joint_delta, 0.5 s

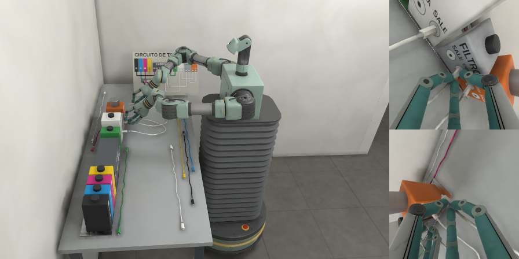R joints 89 51 -100 114 68 -78 -83, 598 -255 94, 64 0 -76, -76 0 -64, 11, tips 0 -22 147, 8 -3 145, -8 -3 145. L joints 86 -3 -103 78 67 -88 -60, 641 -100 61, 71 -1 -70, 70 0 71, 10, tips 0 20 147, 8 -6 145, -9 -5 145. Torso joints 345. Base. Camera 477 1646 1181, -11 -82 -56, -99 10 4

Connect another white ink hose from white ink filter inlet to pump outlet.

R500493500504499492512496t500501500i488498494m513498493 L550520524580605421540517t500500500i511496502m490494502 B500500500
